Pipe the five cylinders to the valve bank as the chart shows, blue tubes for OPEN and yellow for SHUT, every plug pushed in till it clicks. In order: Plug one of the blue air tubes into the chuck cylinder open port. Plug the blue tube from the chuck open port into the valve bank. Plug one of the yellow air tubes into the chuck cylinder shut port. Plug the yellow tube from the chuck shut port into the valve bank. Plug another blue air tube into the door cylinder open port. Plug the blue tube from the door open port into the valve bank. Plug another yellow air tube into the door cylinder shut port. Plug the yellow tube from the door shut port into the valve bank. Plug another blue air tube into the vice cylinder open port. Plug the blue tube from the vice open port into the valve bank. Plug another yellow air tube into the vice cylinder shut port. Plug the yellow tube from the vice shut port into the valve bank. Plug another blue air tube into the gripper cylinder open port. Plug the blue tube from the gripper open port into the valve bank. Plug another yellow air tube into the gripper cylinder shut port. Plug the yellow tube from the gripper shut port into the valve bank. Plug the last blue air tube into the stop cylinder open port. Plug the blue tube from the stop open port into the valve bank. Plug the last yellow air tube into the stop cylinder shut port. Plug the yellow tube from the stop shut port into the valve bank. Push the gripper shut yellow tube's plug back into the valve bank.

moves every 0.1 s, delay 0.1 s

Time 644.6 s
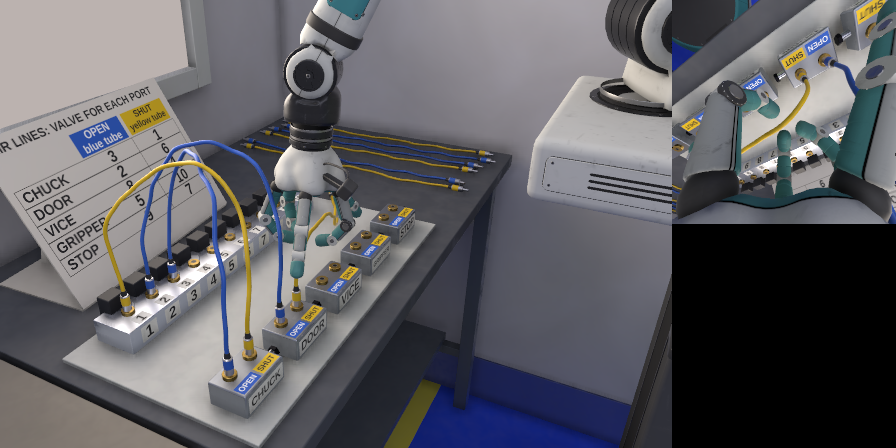C528 R488607446493599491408497538028t500478633i613463629m513518632r487518633l388464629e548461449

R521474546502516497500
R516484547505527495500
R509496548505536495500
R504506548503542496500
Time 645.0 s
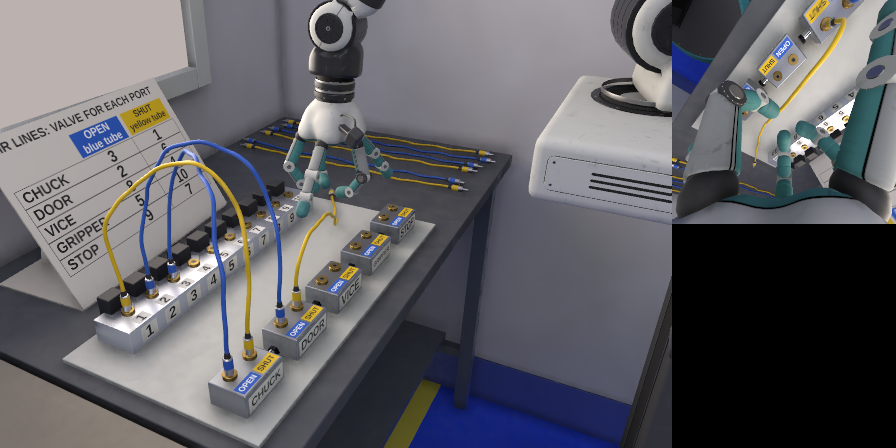C528 R495598466494600494424500565028t500478633i613463629m513518632r487518633l387464629e559454457

R502511548502545497500
R501513548501545498500
R501513547501545499500
R502514546501546499500
